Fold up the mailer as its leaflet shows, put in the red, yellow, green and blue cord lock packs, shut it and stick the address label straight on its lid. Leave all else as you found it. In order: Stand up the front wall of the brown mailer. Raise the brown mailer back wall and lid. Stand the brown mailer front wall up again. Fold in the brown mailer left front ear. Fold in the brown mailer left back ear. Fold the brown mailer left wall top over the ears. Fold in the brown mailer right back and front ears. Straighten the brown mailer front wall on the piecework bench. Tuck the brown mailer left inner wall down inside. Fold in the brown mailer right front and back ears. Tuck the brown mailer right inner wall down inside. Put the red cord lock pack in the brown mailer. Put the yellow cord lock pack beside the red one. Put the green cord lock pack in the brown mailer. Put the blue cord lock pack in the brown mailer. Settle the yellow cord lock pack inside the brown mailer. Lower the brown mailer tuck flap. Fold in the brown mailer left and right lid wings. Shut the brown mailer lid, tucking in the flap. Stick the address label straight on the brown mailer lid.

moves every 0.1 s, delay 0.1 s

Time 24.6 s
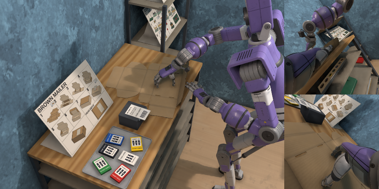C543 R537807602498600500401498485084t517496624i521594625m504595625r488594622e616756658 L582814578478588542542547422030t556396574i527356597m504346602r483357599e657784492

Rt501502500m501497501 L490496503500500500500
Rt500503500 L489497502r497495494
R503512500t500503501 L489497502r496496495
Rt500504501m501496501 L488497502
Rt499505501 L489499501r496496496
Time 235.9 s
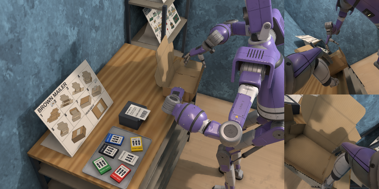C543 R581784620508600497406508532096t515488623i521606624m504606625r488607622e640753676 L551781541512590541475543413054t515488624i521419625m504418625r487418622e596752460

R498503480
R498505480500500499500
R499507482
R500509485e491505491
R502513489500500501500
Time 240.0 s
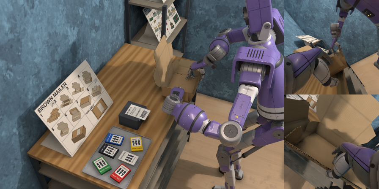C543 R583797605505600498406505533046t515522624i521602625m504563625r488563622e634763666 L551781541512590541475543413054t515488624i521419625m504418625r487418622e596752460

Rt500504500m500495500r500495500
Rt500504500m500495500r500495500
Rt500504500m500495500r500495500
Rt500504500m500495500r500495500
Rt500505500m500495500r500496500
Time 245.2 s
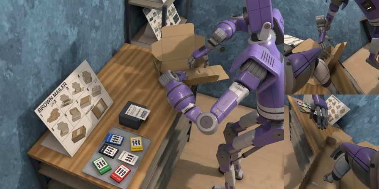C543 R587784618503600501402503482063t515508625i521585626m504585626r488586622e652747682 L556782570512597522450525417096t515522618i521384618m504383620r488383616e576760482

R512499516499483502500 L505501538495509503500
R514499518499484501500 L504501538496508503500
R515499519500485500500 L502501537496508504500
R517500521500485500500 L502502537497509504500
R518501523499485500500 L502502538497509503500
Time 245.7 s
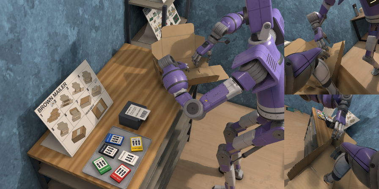C543 R594783627500600500412501452063t515508625i521585626m504585626r488586622e670736687 L558783591509599510435514425096t515523617i521384618m504383620r488383616e566762506

R519501524500485500500 L501501537497509503500
R519501524500485500500 L501501538498509504500
R518501523500485500500 L501502538498508504500
R517501521500486500500 L501503537497508504500
R511501513500491500500 L500506534497508504500
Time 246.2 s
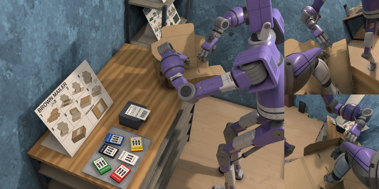C543 R604784640500600500429500430063t515508625i521585626m504585626r488586622e686725687 L558784612504600503423505437096t515523617i521384618m504383620r488383616e561759530

L500512528498507503500
L500522520499505502500
L500530512
L500539505500501501500
L500541501
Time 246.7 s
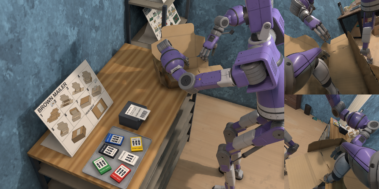C543 R606784643500600500432500426063t515508625i521585626m504585626r488586622e689723686 L558795623501600500417501444096t515523617i521384618m504383620r488383616e563756547

L500527500
hold
hold
hold
L500506500
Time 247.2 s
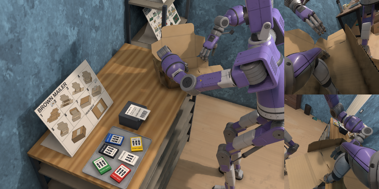C543 R606784642500600500433500426063t515508625i521585626m504585626r488586622e689723686 L558805623500600500417500445096t515523617i521384618m504383620r488383616e566760548

L500512500501500499500
L500512500
L501509500
L501506500
L501506500
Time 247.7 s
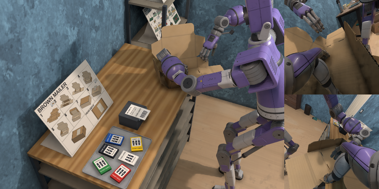C543 R606784642500600500433500426063t515508625i521585626m504585626r488586622e689723686 L558809623501600501417502445096t515523617i521384618m504384619r488383616e567761548

L501506500
hold
Lm499499500
hold
Lt500499500
L500506500499498501500m499499501
L500506501499496500500
L500506502498495500500
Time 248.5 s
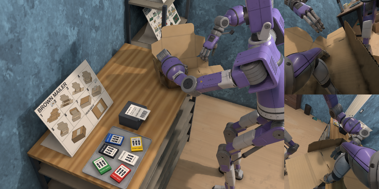C543 R606784642500600500433500426063t515508625i521585626m504585626r488586622e689723686 L558809624501600502418502443096t514523617i521384618m505383618r488383616e567761547

R500500501 L500506503499494500500
L500506503499493500500m497501502e499502495
L500505503499493500500t502499501m497502502
L499505504499493500500m496503502
L499505504499492500500t503499501m497505502
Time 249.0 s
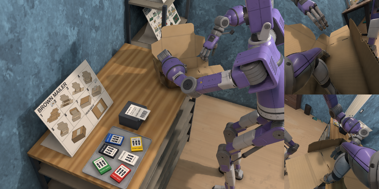C543 R606784642500600500433500426063t515508625i521585626m504585626r488586622e689723686 L558809625501600501423502436096t513523617i521384618m505380619r488383616e567762546

L499505504499491500500t503498501m497506502
L499505503499490500500r499499499
L498505503499490501500t504497501m498506502r498499499
L498505504499490500500t505497501m498507502
L498505504499489500500
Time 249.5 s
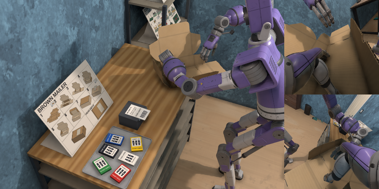C543 R606784642500600500432500426063t515508625i521585626m504585626r488586622e689723686 L557809628501600502434502424096t514523617i521384618m503381619r489383615e567764544

L499505504499489500500t504497501m499508502r497499500
L499506503499489500500t505497501
L498506504499489500500m500507502
L499506504499489500500t506498501
L499506504499489500500r496499500
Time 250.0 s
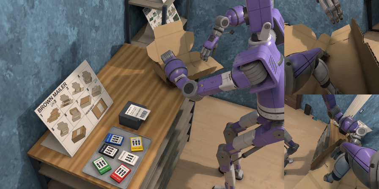C543 R606784642500600500432500426063t515508625i521585626m504585626r488586622e689723686 L557809630501600502449502414096t516522617i521384618m503383619r489383615e568765543

L499506504499489500500m501507502
L499506504499489500500t503498501
L499506504499489499500t502498501r496498499
L499506505499489499500t501498501
L500506505499490500500r495498499
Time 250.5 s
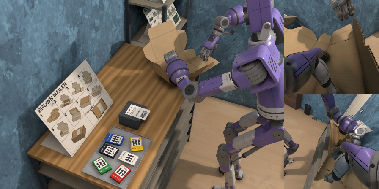C543 R606784642500600500433500426063t515508625i521585626m504585626r488586622e689723686 L557809633500600502463502407096t517522617i521384618m503384619r489383616e569767542

L501506504499491500500m501506503
L500506504499491499500
L500506504499491499500m502505502
L500507504498491500500t502499501m501504502
L500507503498492500500
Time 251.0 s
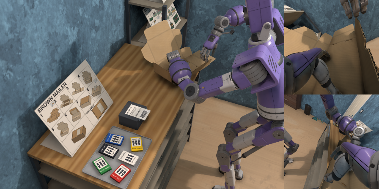C543 R606784642500600500433500426063t515508625i521585626m504585626r488586622e689723686 L557809635500600503478503402096t515522617i521384618m504385620r488383615e571769542

L500507503498492499500m501503502
L500507503498493499500r495497500
L501506502498494500500m501502501
L501506502498494500500t504498501
L500506501498496499500m502502501
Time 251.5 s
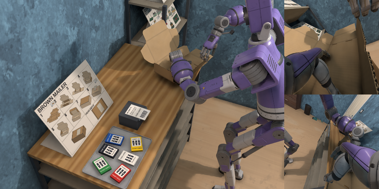C543 R606784642500600500433500426063t515508625i521585626m504585626r488586622e689723686 L557809637500600503490503401096t514523617i521384618m504385620r487383616e572770542

L500506500m502501501r496498499
Lm502501500
Lt504498501
L500505500m502500500r496499499
L500500500r496499499
L499495500
L499494499499504499500
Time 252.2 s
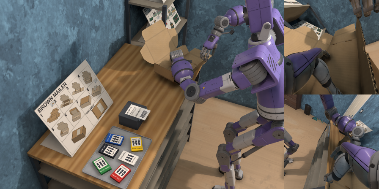C543 R606784643500600500432500426063t515508625i521585626m504585626r488586622e689723686 L557808638500600502492502400096t517522618i521384618m505385620r485382615e572770542

L499497498500508500500t499501500m499499500r501501500
L499500497501510500500t497501499m498499499r504501501
L500501497501511499500t497501499
L500500497501511499500t498501499r502501500
L500499497501510500500m500499500
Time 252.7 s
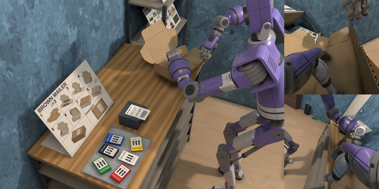C543 R606784643500600500433500426063t515508625i521585626m504585626r488586622e689723686 L557807636501600502478503403096t516522618i521384618m504384619r487382616e570768543

L499500497501510500500
L499501497501510500500
L500504498500506500500
L500507499
L501508500
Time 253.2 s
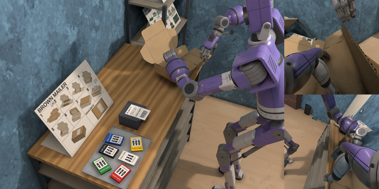C543 R606784643500600500432500426063t515508625i521585626m504585626r488586622e689723686 L557808635501600504461504408096t515522617i521384618m504383619r487383615e570767544

L501507500
L500507500
hold
hold
L501506499501499499500
L502506499501497499500
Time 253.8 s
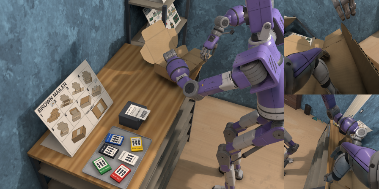C543 R606784642500600500433500426063t515508625i521585626m504585626r488586622e689723686 L557809635501600503461503408096t515523617i521384618m504383619r487383615e570766545

L503506499501495499500t501499501
L504506499501494498500m499501501
L504506499501493498500t505499501
L505506499501491499500t508498501
L506506499501491499500t510498501e503506491
